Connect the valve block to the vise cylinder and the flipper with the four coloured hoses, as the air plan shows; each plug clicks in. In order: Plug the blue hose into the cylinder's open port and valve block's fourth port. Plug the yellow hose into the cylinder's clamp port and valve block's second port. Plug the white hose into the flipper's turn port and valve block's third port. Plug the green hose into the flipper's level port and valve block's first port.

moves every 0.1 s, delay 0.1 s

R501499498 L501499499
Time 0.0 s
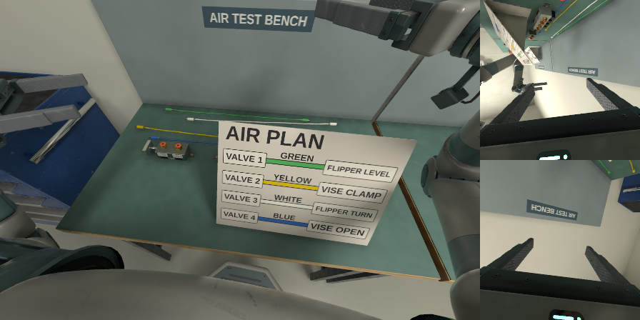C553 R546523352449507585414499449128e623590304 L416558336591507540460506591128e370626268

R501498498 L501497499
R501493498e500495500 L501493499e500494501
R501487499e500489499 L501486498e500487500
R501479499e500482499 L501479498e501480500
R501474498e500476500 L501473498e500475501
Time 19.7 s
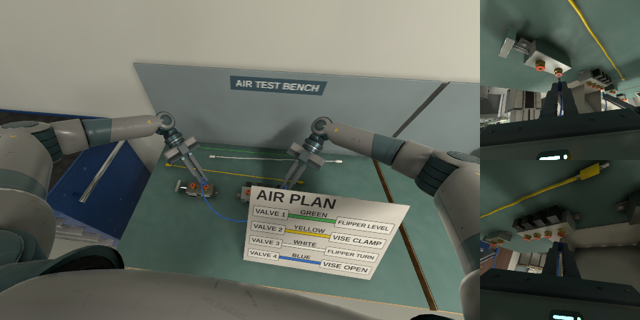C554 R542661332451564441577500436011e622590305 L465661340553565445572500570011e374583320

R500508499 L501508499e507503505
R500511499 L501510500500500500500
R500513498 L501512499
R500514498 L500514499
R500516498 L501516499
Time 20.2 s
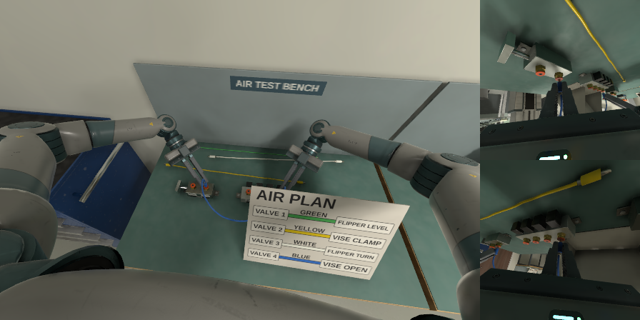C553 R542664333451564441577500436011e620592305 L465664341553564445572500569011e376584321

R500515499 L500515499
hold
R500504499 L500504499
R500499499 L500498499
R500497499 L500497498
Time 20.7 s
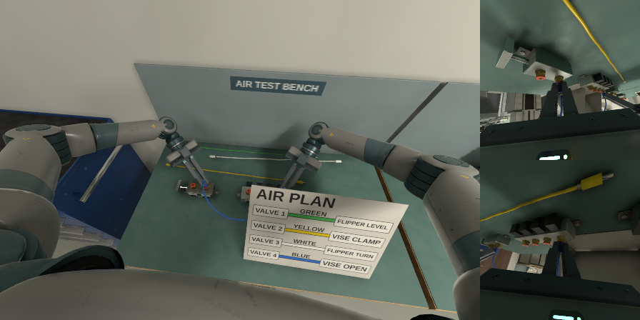C553 R542666334450563440577500436011e618594307 L465666342554563444572499569011e377587323

hold
hold
hold
R501497499500500500511 L500497499500500500511
hold
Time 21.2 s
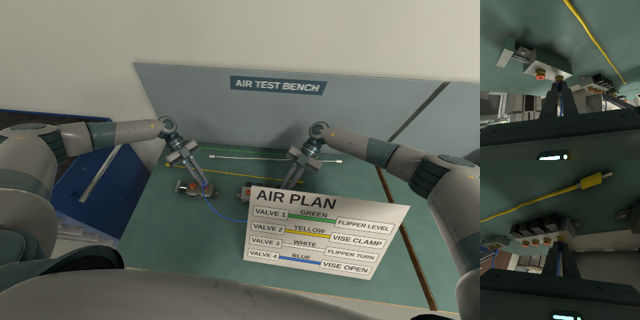C554 R542666332451564441577500436015e620593305 L465666340553565445572500570011e376585321

hold
hold
R503496502501502497500 L498495502501499503500
R509488509503504492500e506481505 L491487509504497508500
R514481515506507486500 L486481514507495513500
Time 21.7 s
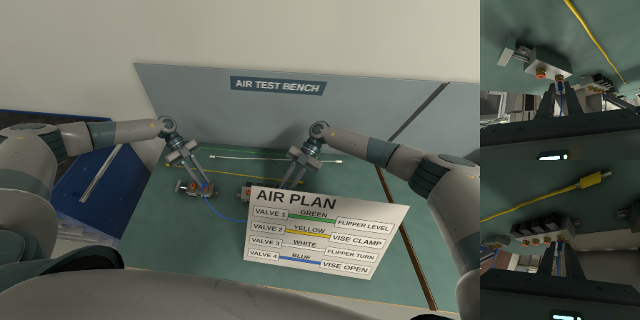C554 R543665333451565441576499436022e620592305 L465665340553565445572500570022e376585321

R515480516507509483500 L484479515509494516500
R515482515507510481500 L483482515509494517500
R515483514507510481500 L482483516509494518500
R515486513507510480500 L480486517509493518500
R514490511508510481500 L478490517510493518500e499477505
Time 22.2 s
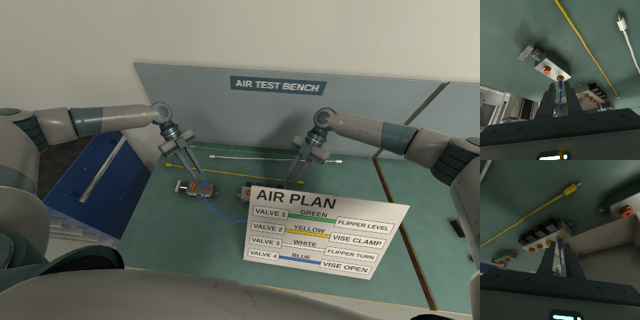C554 R548658340463580454566488426022e625579307 L458658347540581458565507576022e371573321

R513494508508510481500 L477494516510493518500e500479505
R512497507508510481500 L476496515510494518500
R512498506507510480512 L475498515510494518512
R511499506507510480500 L474499515509494519500
R511499506507510480500 L474499515509494519500
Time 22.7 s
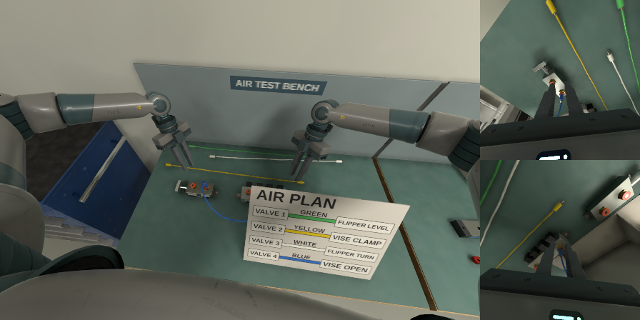C554 R554655344482593468549480415034e626568309 L447655355520594474554512583035e370565322

R512499506508510480500 L475499515510493519500
R512499506508510481500 L475499515510493518500
R511501505508510481500 L475501515510494518500
R511504505507510480500 L475504515510494518500
R511509506507510480500 L475508516510494519500
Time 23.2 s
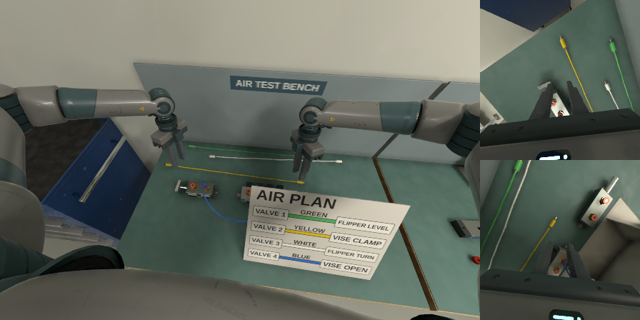C554 R559655347506598480529479407034e621562314 L436655361495599488542514590034e372561324

R511513506507510480500 L475512516510493519500
R512515506508510480500 L475515516510493519500e520505515
R512516506508510480500 L475517515510493518500e521506515
R512517506508510481500 L475517515510494518500e521509514
R511518505507510481500 L477517514510494518500
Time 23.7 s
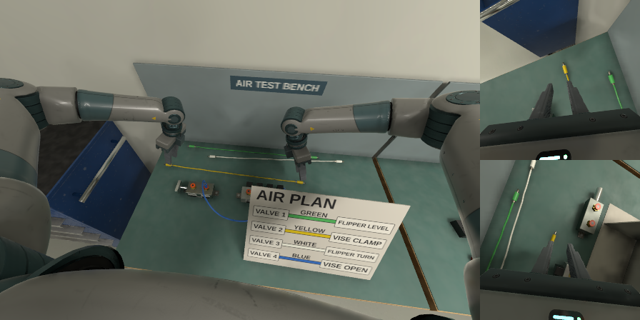C554 R563661350533594487508484402034e609562320 L425661368468595499529510595034e379562329

R509518504507510480500 L479517512510494519500
R507518503508510480500 L484517509510494519500
R505518503508510480500 L488517507510494518500
R504514501506508484500 L493514504508495515500
L497508501505497509500
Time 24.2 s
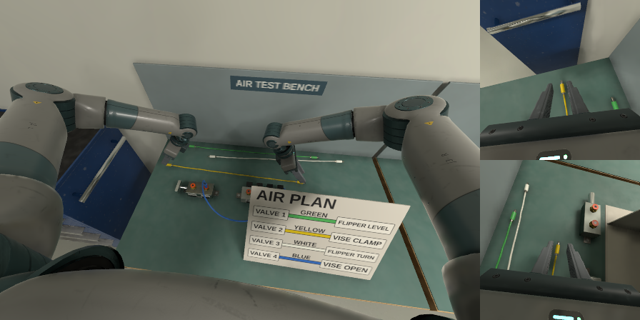C554 R567669352557581490489495401034e593570326 L416669374443582508517503598034e390569335

R501502499502501496500 L500502500
hold
L501498498
hold
hold
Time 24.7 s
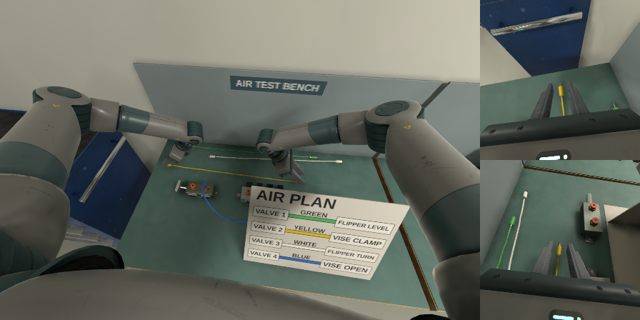C554 R567672353564576490485500401034e588573327 L415672375436577509515500599034e394572337

hold
hold
L501498498
hold
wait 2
R501509498 L501508499
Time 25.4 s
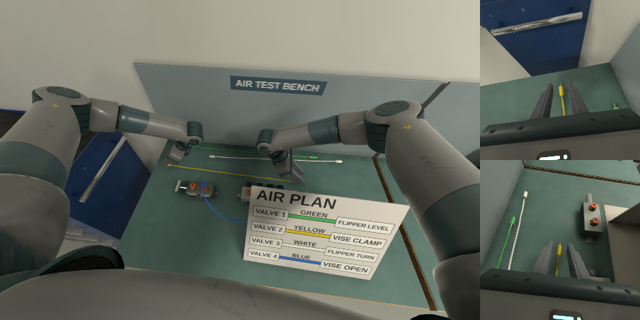C554 R567672353564576490486500401034e588573327 L415672374437577509515500599034e394572337

R502517498500501500500 L501516499500499500500
R502522498 L501521499
R501520499 L501518500
R500513499501500501500 L502512499
hold
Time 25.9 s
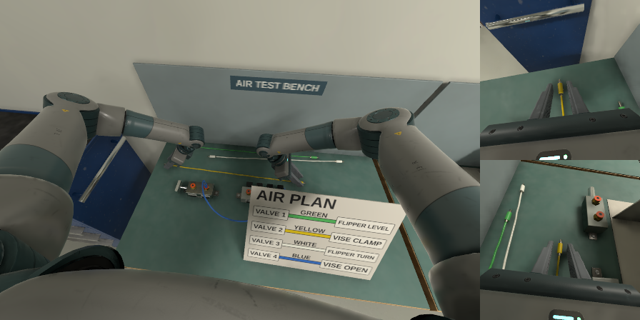C554 R568679352564576490485500401034e586578326 L415679374436577508514500599034e396577337

hold
R501499499500500500466 L500499499500500500466
R501499499 L500499499
hold
hold
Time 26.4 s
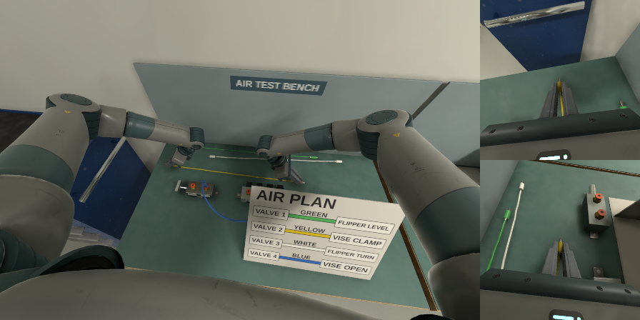C554 R568680353564576490485500401011e586578326 L415680374437577508514500599011e397577338

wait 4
R501499498
hold
R501499498
hold
hold
R501482499500499502500 L501482499500501499500
R500465499499498504500 L501465499499502497500
R500451500497495509500 L502450499496503492500
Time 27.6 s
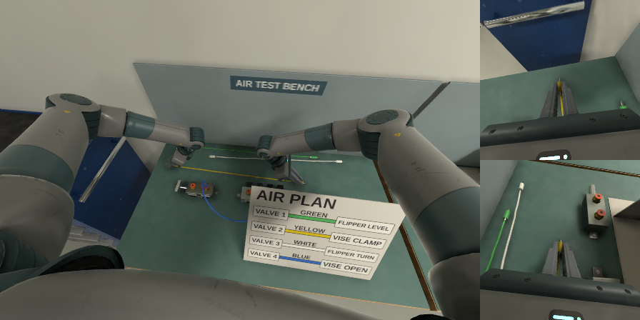C554 R568678352563577490485500401011e587577326 L415679374437577509514501599011e396576337

R500447499495493514500e535456497 L502447498493504487500
R498447500494491517500 L503446497492505484500
R497448500494490519500 L504448496492506482500
R494451498495490520500 L505451493493507482500e462468476
R493454496496489520500 L505454489494508481500e464471474
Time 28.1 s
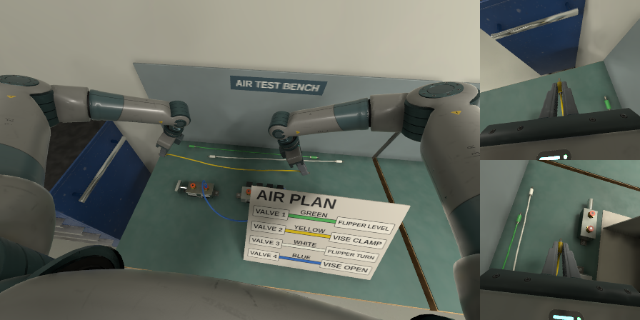C554 R567657353548587491497492400011e602559324 L416657374453588506521505598011e381561331

R491458493497489520500 L506458485495508481500
R490462490498488520500 L506462481496508480500
R488466487499488519500 L507466479496508480500
R486470485499487519500 L508470478497509481500
R484475484499487519500 L510474478497509481500
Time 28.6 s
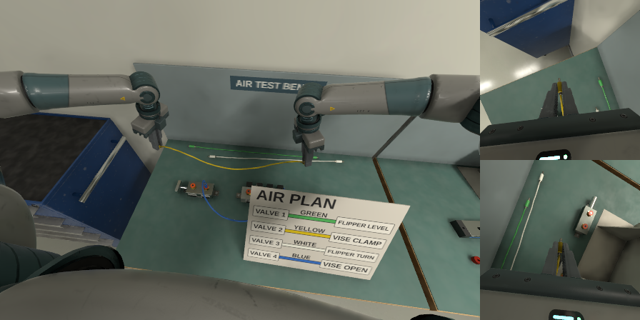C554 R562638349519598494520490402011e622548314 L418638367484599503536503593011e361551314

R482479484498487519500 L512478478496510481500
R480483484498486519500 L515483477495510481500
R477487484497486518500 L517487477495510482500
R473492485496486518500 L520492477494510482500
R471496485494486518500 L523495476493511482500
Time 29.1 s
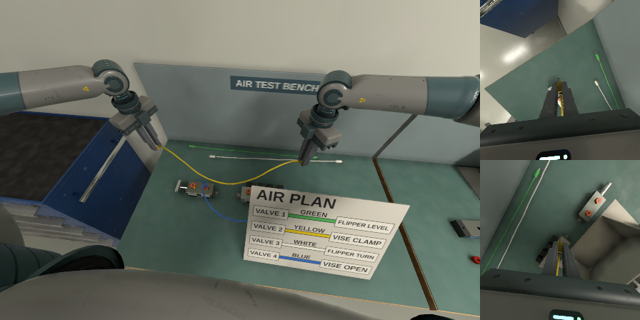C553 R553630343493599492542496409011e631550307 L424630358512599498549496587011e353551303

R469499485493486518500 L525498477492511483500
R468500486493487518500 L527500477491510483500
R467505487493487517500 L528504478490510484500
R466510488492487517500e489526507 L529509479490510484500
R467520490490487517500 L529519481488510485500
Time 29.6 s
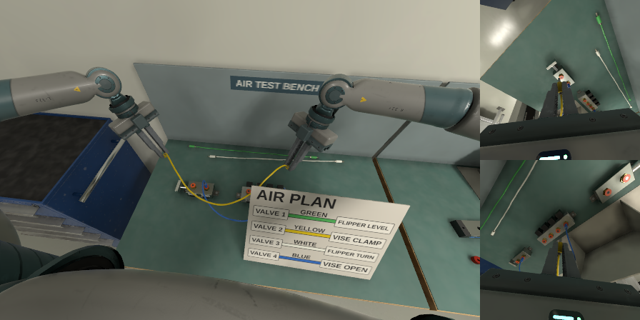C553 R540630338473594480558499419011e631557307 L434630350533593484560492580011e352553301

R469528493489488517500 L527528483487509486500e516517522
R472535495488489516500 L526534487486508486500
R474538496487490516500 L525537490485507487500
R476540497487491515500 L524540492485506488500
R479543497487493513500 L521542493485505490500
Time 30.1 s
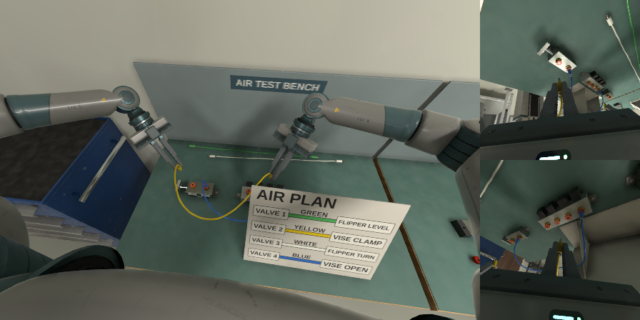C554 R527641335457580458572502431011e622574311 L446641344549578461569493572011e359561310

R486543497488495509500 L515543494487503493500
R493540497490498505500 L508539496490502497500
R498527498494499502500 L504527497494500500500
hold
R501503498
